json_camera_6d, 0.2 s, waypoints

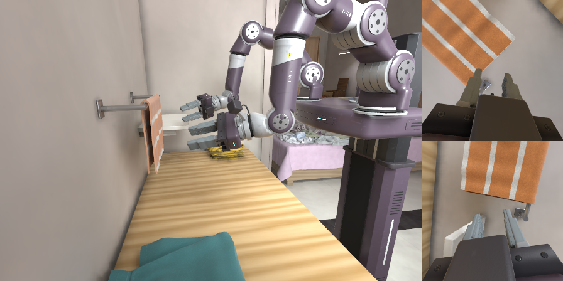R -108 -109 925, -86 36 -35, -9 -80 -59, 40. L -47 -8 601, -96 19 23, -1 75 -66, 40. Base. Camera 1212, -3 -96 -26
{"right": {"position": [-0.108, -0.109, 0.925], "rotation": [0.495, 0.478, -0.725, -0.093, -0.801, -0.592], "gripper": 0.040}, "left": {"position": [-0.047, -0.008, 0.601], "rotation": [0.296, 0.635, 0.714, -0.007, 0.749, -0.663], "gripper": 0.040}, "base": [0.000, 0.000, 0.000]}

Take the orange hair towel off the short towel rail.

{"right": {"position": [-0.111, -0.109, 0.923], "rotation": [0.505, 0.501, -0.703, -0.071, -0.788, -0.612], "gripper": 0.040}, "left": {"position": [-0.049, -0.008, 0.601], "rotation": [0.297, 0.648, 0.701, -0.023, 0.739, -0.674], "gripper": 0.040}, "base": [0.000, 0.000, 0.000]}
